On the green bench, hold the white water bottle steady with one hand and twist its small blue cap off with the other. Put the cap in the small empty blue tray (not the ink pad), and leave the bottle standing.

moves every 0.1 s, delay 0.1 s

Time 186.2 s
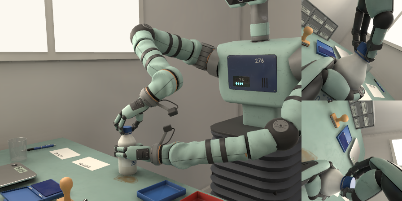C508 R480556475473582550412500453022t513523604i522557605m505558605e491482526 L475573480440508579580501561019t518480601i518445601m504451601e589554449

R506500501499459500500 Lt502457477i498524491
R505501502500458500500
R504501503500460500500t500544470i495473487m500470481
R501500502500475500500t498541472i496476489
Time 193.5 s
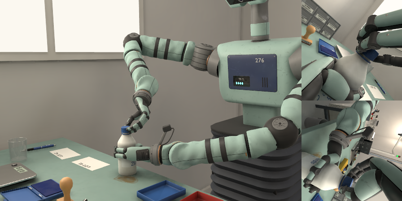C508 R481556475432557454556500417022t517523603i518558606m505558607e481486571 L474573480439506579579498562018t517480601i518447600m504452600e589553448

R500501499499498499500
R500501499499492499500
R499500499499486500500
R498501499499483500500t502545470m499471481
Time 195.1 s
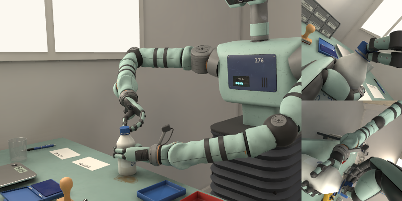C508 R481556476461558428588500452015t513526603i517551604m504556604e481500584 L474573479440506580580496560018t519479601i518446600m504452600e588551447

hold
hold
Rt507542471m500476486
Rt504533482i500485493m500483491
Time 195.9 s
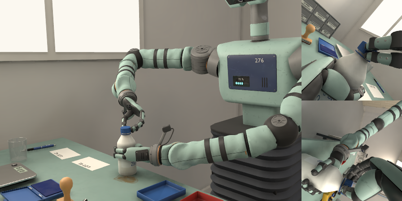C508 R481556476463557427589500454028t515522603i518561605m505563605e481502584 L474573479440506580580496560018t518479601i518446600m504452600e588552446

Rt498486500i501506500m500505501
Rt499497500i500499500
R500499500499500500500t500502500i500498500m500498500
R500500499495500502500t500504500
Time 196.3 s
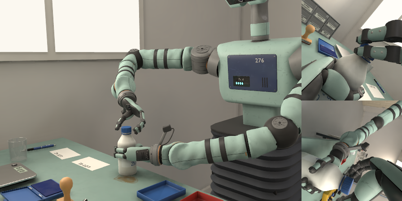C508 R481556475463557427589499454053t512506604i520571605m505571606e481502584 L474574480439506579579497561018t517479601i518446600m504452600e589553448

R500501499490500505500
R501501500490500505500
R500500500492500504500
R500500499495500503500
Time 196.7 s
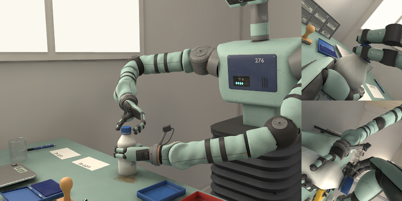C508 R481556475460547421589499454049t513508604i520570605m505570605e482510587 L474574480439506579579497561018t517479601i518446600m504452600e589553448

hold
hold
hold
R497502494497505501500
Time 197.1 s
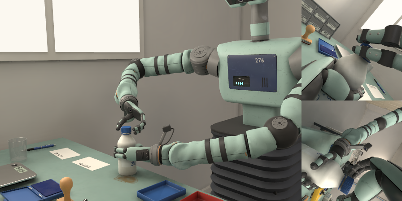C508 R481556474459542419589499455049t513509604i520570605m505570605e483513588 L474574480439506579579497561018t517479601i518446600m504452600e589553448

R493505487494510503500
R491505484493513504500
R491504485492514505500
R491502488492515507500
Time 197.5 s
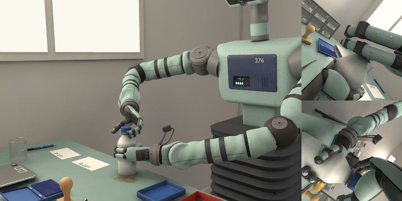C508 R477558469445533423581499442049t513509604i520570605m505570605e483518586 L474574480439506579579497561018t517479601i518446600m504452600e589553448

R491501492493514507500e501516493
R494500495495510504500e501511495
R496500497497505502500e500507496
Re500503498
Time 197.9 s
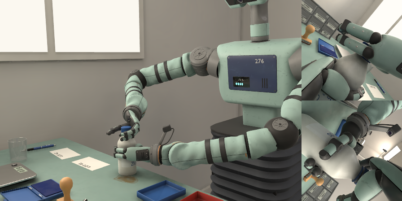C508 R473558466431522431571499429049t513509604i520570605m505570605e484525583 L474574480439506579579498561018t517479601i518446600m504452600e589554448

hold
R500499500500501500500
hold
hold
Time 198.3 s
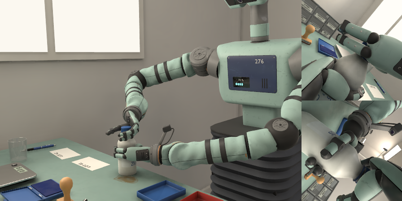C508 R472558466429521432569499428049t513509604i520570605m505570605e484526583 L474574480439506579579498561018t517479601i518446600m504452600e589554447

Ri497494500m498494500
Ri498497501m498497501
Ri500493499m498493498
Ri502492499m500493498
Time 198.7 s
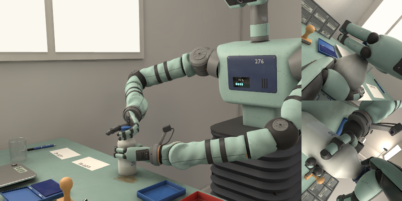C508 R472558466429521432569499428045t513509604i518567606m504566606e484526582 L474574480439506579579498561018t517479601i518446600m504452600e589554447

Rm500493498
Ri500493499m501493498
Ri499493498m500493497
Ri499493498m500493497
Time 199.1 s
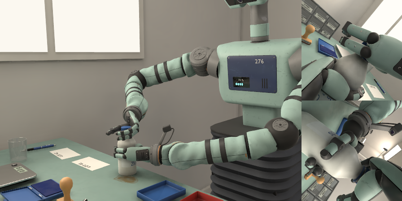C508 R472558466429521432569499428036t513509604i520557604m504557603e484526582 L474574480439506579579498561018t517479601i518446600m504452600e589554447

Ri499493498m500494497
Ri499493498m500494497
Ri499493498m500494497
Ri499493497m500494496
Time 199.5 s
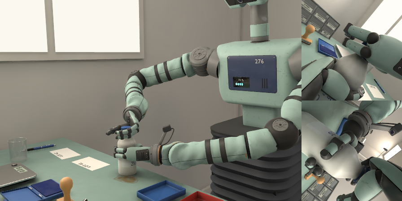C508 R472558466429521432569499428027t513509604i519548602m504549599e484526583 L474574480439506579579498561018t517479601i518446600m504452600e589554447

Ri499496500m500496500
Ri499494497m500494496
Ri500494497m500495496
Ri500494497m501495496
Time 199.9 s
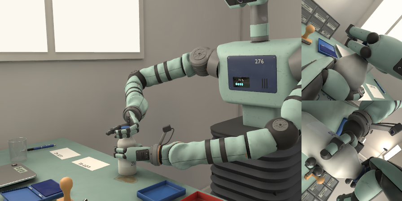C508 R472558466429521432569499428020t513509604i517541599m504542595e484526583 L474574480439506579579498561018t517479601i518446600m504452600e589554447

Ri499494496m501495496
Ri499494496m500495496
Ri500494496m500495495
Ri500495496m500495495
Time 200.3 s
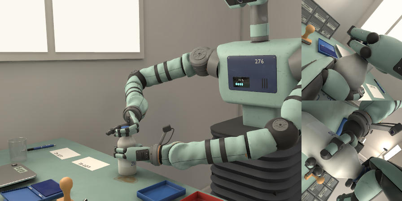C508 R472558466429521432569499428013t513509604i517534594m504536590e484526583 L474574480439506579579498561018t517479601i518446600m504452600e589554447

Ri500495495m500496495
Rm500496495
Ri499497497m500496495
Ri499498497m500496495
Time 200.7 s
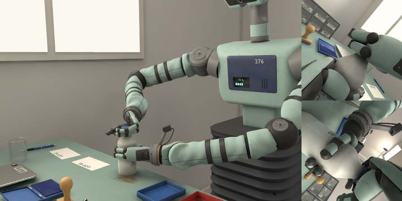C508 R472558466429521432569499428008t512509604i517528589m504531584e484526583 L474574480439506579579498561018t517479601i518446600m504452600e589554447

Rm500497495
Ri499498492m500496485
Ri499498491m500497486
Ri500498491m500499487
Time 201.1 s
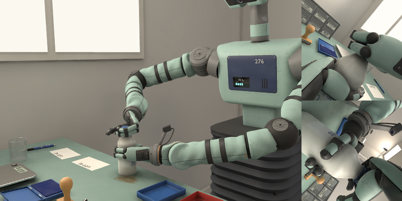C508 R472558466429521432569499428004t512509604i515525583m504526572e484526582 L474574480439506579579498561018t517479601i518446600m504452600e589554447

Ri500499491m501502489
Ri501500491m501502489
Ri501501492m501502489
Ri502502492m501502489
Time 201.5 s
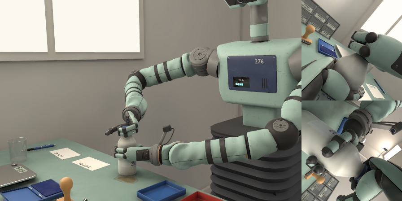C508 R472558466430521432569499428004t512509604i516525571m505526564e484526582 L474574480439506579579498561018t517479601i518446600m504452600e589554448

R503499501i501503493m500504491
Ri500503493
Ri499503492
Ri498503492
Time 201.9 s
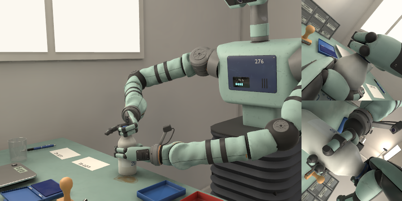C508 R471558466430521432569499428006t513509604i517528565m505527562e484526582 L474574480439506579579498561018t517479601i518446600m504452600e589555448

Ri498503492
Ri499503491
hold
hold
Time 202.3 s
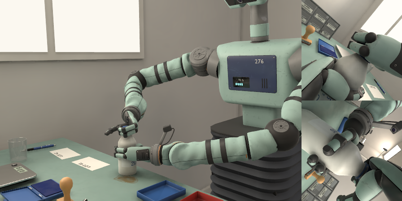C508 R471558466430521432569499428006t512509604i515528564m505527561e484526582 L474574480439506579579498561018t517480601i518447600m504452600e589555448

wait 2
R501499500
R499499500
hold
R501499501
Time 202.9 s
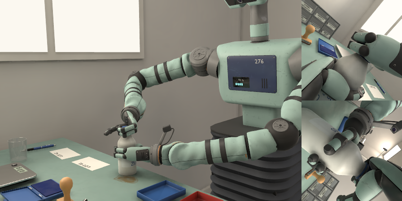C508 R471558466430521432569498428006t512509604i515528563m505527561e484526582 L474574480439506579579498561018t517479601i518446600m504452600e589554448

hold
hold
Rt495506500
Rt497519500
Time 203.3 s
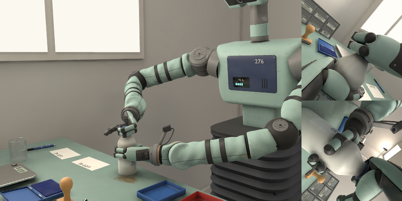C508 R471558466430521432569499428006t512509604i515528563m505527561e484526582 L474574480439506579579497561018t517479601i518446600m504452600e589554448

Rt501535495
Rt508545483
Rt509545473
R501499500t507531479
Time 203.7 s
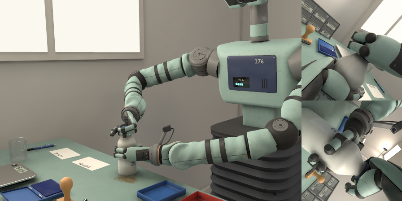C508 R471558466430521432569499428000t513541599i515529564m505529561e484526582 L474574480439506579579497561018t517479601i518446600m504452600e589554447

Rt505520487
hold
R501500500500500500500t507526482
hold
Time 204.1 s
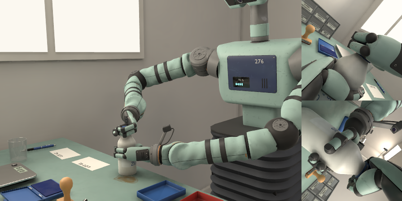C508 R471558466429520432569499428000t513546595i516530564m504529561e484526582 L474574480439506579579497561018t517479601i518446600m504452600e589554448

hold
R502500499
hold
R502500499499499499500t506525483
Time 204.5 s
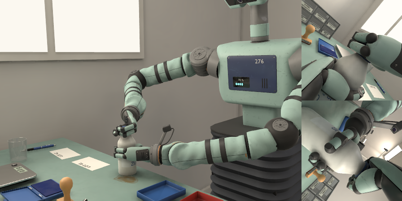C508 R470558466429520432569500428000t513547595i517532564m504528561e484526582 L474574480439506579579497561018t517479601i518446600m504452600e589554448

R503500497499493499500
R504500495500486499500
R504500495500483499500t506526482
R503500495500482498500t506525482
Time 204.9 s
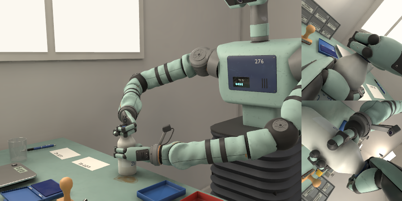C508 R472558465439520423578500438000t513547596i517532564m504528559e485529583 L474574480439506579579497561018t517479601i518446600m504452600e589554448

R504500496500482498500
R505500496500481499500
R505501497500480499500t505524483m500503496
R505501499500480498500m500504496
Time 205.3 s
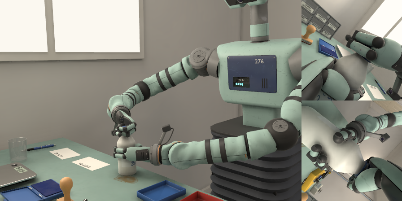C508 R474558463461520410592501460000t513548595i517532565m504528556e488538581 L474574480438506578578497562018t518479601i518446600m504452600e589555448

R506501499500480498500m500504496
R506501498500480498500 L503504500
R504501499500487498500m501503497
hold
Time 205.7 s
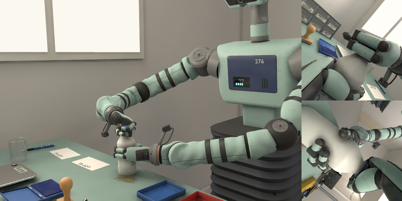C508 R477558462484520403599500484000t512548595i517533565m503530554e487538574 L474574480438506579578497562018t518479601i518446600m504452600e589555449

R501501501500497499500
hold
hold
R502502500501491498500
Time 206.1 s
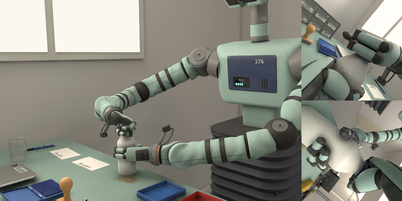C508 R477558462487520403599500487000t512548595i517533565m504531554e487538573 L474574480439506579579497561018t518479601i518446600m504452600e589554448

R504501500501484499500
R504501500500482499500
R505502500500481498500
R505502501501481499500
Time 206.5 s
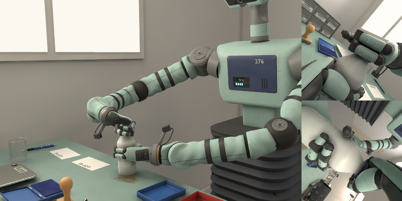C508 R480558462508520402600500509000t512548595i517533565m504531554e485536567 L474574480439506579579497561018t518479601i518446600m504452600e588554448

R505503501501481499500
R505502501501481499500
R505502501501481499500
R506502501501481499500
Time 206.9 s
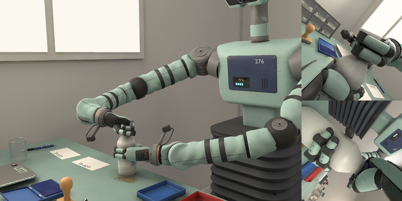C508 R483558463535520409593500536000t512548595i517533565m504532553e484532554 L474574480439506579579497561018t518479601i518446600m504452600e588554448

R506502501501482499500
R503502501501488499500
hold
R501502501
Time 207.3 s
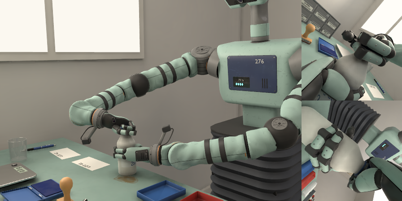C508 R485557463552520417585499553000t512549595i517533565m504532553e486527540 L474574480440505580580496561018t518479601i517446600m504452600e588553447

hold
Rt505518488i499498492
Rt502506496i500499497m500500499
Rt500499500i500499500m500501500
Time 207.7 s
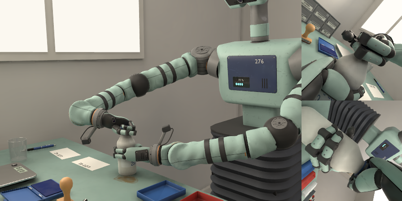C508 R485557463552521417585500553000t512548595i517534565m504532553e486527540 L474574479440505580580496560018t518479601i517446600m504452600e588553447

Rt500499500i500501500
Ri500501500m501501501
Rt500501500m501502501
Rt501488505i501505515m501504519
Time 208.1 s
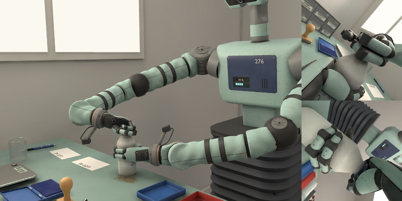C508 R485558463552521417585499553000t512544597i517534568m503532555e486527540 L474574479440505580580496560018t518479601i517446600m504452600e588553447

Rt501469508i503524533m501522541
Rt501462507i503546534m501549546
Rt500473503i503550517m501548530
Rt500486500i501527504m501523509
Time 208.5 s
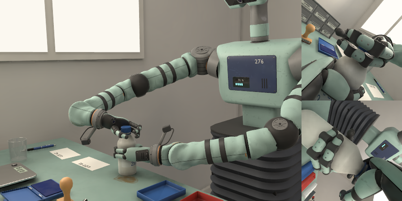C508 R485558464552521417585499553022t513519605i519556601m504551596e486527540 L474574480440505580580496560018t518479601i518446600m504452600e589553447

Ri500501500
Rt500497500i499490501
hold
Ri500497500
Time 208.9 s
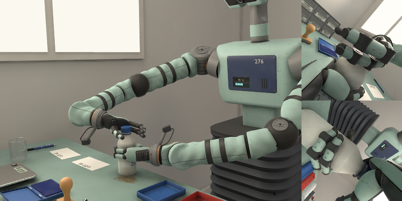C508 R485558464553521418584499554058t513505605i520576605m505574605e486527540 L474574479440505580579497561018t518479601i518446600m504452600e589554447

Rm500500501
hold
Rm500501500
hold
R502500499499501500500
R498499501499510500500
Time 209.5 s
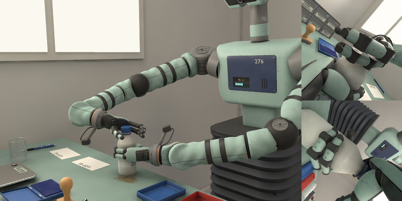C508 R485558464553521418584499554058t513504605i520575605m505575605e486527539 L474574479440505579579497561018t518479601i518446600m504452600e589554447

R494498505500521500500
R491495510500532500500
R490490514501540500500
R493487517506542499500
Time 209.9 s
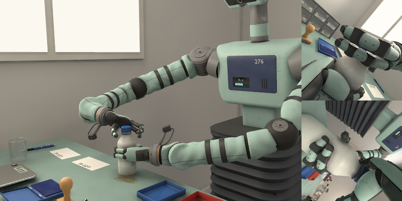C508 R481557466518522404598500519058t513504605i520575605m505575605e484533560 L474574480439506579579497561018t517479601i518446600m504452600e589554448

R498487517511540498500
R503488512513533497500
R506490508513526495500
R507492506512522495500
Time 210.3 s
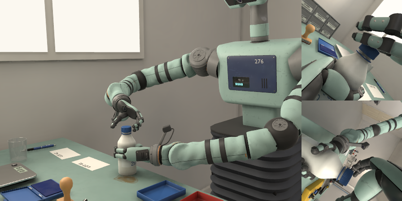C508 R478553471471536411595499468058t513504605i520575605m505575605e485526586 L474574480439506579579497561018t517479601i518446600m504452600e589554447

R506494505510518495500
R503495503506512495500
R505498498504508495500
R504498498504507496500
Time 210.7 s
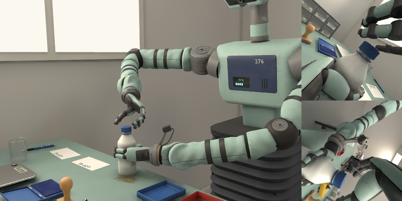C508 R480551474451551429582499443058t513504605i520575605m505575605e482502586 L474574480439506579579497561018t517479601i518446600m504452600e589554448

R500496501504508496500e503453476
R499497502505508497500 Le499499501
R500498501505508497500
R500499500505508497500
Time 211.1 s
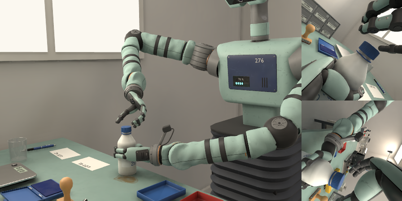C508 R480551474446557438574498433058t513504605i520575605m505575605e482482576 L474574480439505579579497561018t517479601i518446600m504452600e589553448

R500498499505508497500
R501498499505510496500
R502497497508520490500e511470469
R501497496511530484500e517465460
